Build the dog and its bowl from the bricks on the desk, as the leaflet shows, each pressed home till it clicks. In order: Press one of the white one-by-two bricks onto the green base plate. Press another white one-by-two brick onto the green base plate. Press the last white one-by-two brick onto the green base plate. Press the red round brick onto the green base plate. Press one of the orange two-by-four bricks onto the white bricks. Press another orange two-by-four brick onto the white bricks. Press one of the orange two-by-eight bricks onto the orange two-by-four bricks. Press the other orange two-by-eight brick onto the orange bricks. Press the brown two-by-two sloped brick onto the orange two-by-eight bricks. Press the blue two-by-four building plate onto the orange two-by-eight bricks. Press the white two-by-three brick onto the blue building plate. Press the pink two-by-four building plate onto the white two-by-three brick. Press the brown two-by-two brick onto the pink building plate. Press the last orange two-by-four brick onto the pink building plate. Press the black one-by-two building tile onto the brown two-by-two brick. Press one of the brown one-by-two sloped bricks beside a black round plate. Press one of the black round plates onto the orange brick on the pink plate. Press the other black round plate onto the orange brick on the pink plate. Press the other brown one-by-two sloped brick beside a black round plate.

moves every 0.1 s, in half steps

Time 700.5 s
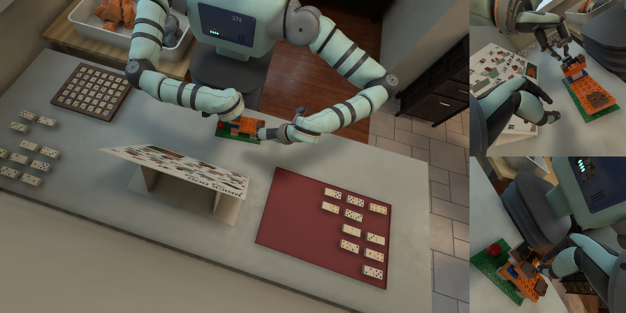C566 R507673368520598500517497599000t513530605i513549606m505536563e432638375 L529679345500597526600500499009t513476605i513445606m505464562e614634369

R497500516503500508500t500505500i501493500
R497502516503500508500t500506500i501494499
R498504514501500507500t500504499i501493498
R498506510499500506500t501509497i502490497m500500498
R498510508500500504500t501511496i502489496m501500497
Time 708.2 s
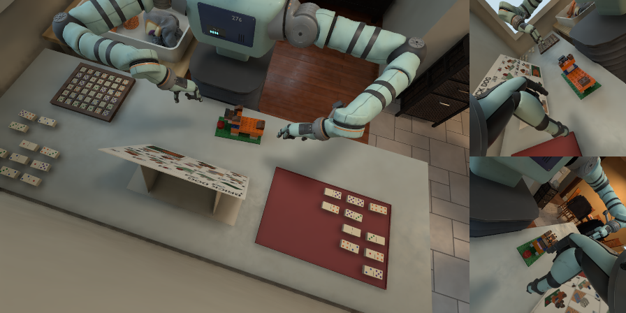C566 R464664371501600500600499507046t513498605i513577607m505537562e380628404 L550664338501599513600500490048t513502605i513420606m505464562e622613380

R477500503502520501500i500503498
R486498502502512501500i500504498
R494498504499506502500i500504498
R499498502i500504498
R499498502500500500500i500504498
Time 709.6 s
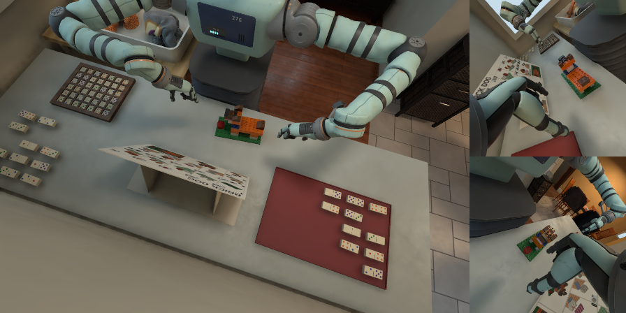C566 R461664371500600501600500498046t513498605i513577607m505537562e377627408 L551664338501599513600500490048t513502605i513420606m505464562e622613380

Ri500503498
Ri500503498
Ri500503498
Ri500504498
Ri500504498
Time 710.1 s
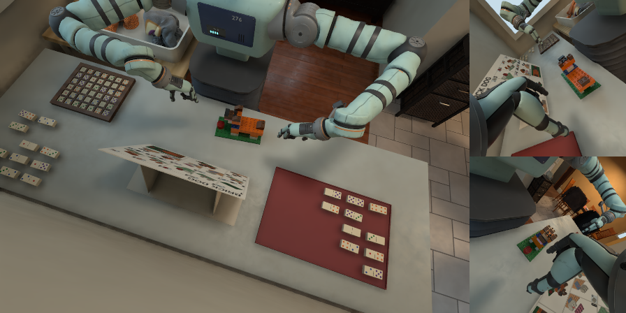C566 R461664371500600501600500498046t513498605i513577607m505537562e377627408 L551664338501599513600500490048t513502605i513420606m505464562e622613380

Ri500504498
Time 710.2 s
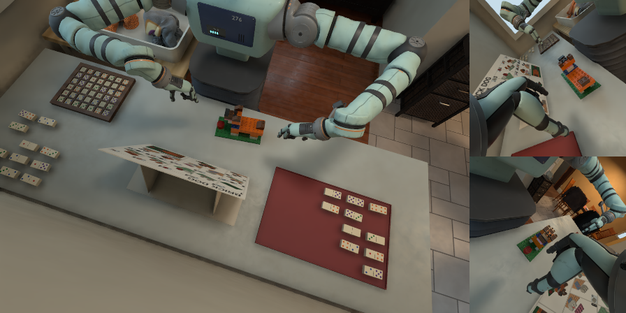C566 R461664371500600501600500498046t513498605i513577607m505537562e377627408 L551664338501599513600500490048t513502605i513420606m505464562e622613380

Ri500504498
Ri500504498
Ri500503498
Ri500503498
Ri500503498
Ri500504498
Ri500504498
Ri500504498
Ri500504498
Ri500504498
Ri500503498
Ri500503498
Ri500503498
Ri500504498
Ri500504498
Ri500504498
Ri500504498
Ri500504498
Ri500503498
Ri500503498
Ri500503498
Ri500504498
Ri500504498
Ri500504498
Ri500504498
Ri500504498
done
